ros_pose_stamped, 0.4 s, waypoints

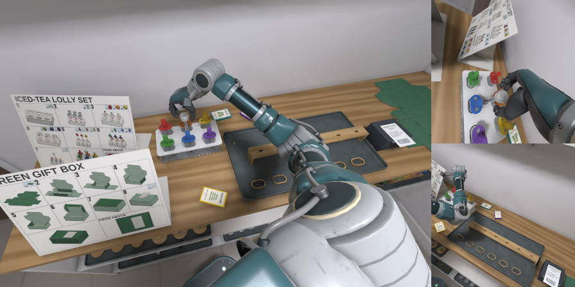R 587 -229 1071, 0 -1 -100, 86 51 -1, 46, tips 15 16 124, 24 77 126, 6 77 125, -10 40 66, -21 39 60. Base. Head -34 54. Camera 113 -46 1589, 48 -33 -82, -57 -82 0
pose: {position: {x: 0.5868, y: -0.2287, z: 1.0705}, orientation: {x: -0.494, y: -0.869, z: 0.004, w: 0.000}}
gripper: {position: 0.0458}
thumb: {thumb_x: 0.0153, thumb_y: 0.0164, thumb_z: 0.1242}
index: {index_x: 0.0239, index_y: 0.0772, index_z: 0.1257}
middle: {middle_x: 0.0061, middle_y: 0.0772, middle_z: 0.1253}
ring: {ring_x: -0.0099, ring_y: 0.0399, ring_z: 0.0658}
little: {little_x: -0.0210, little_y: 0.0387, little_z: 0.0600}
base: {forward: 0.0000, left: 0.0000, turn_left: 0.000}
head: {pan: -0.601, tilt: 0.950}

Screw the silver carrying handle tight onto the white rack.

pose: {position: {x: 0.5868, y: -0.2287, z: 1.0705}, orientation: {x: -0.169, y: -0.986, z: 0.002, w: -0.001}}
gripper: {position: 0.0470}
thumb: {thumb_x: 0.0154, thumb_y: 0.0155, thumb_z: 0.1239}
index: {index_x: 0.0237, index_y: 0.0781, index_z: 0.1260}
middle: {middle_x: 0.0061, middle_y: 0.0776, middle_z: 0.1252}
ring: {ring_x: -0.0099, ring_y: 0.0399, ring_z: 0.0657}
little: {little_x: -0.0208, little_y: 0.0387, little_z: 0.0600}
base: {forward: -0.0002, left: 0.0000, turn_left: 0.000}
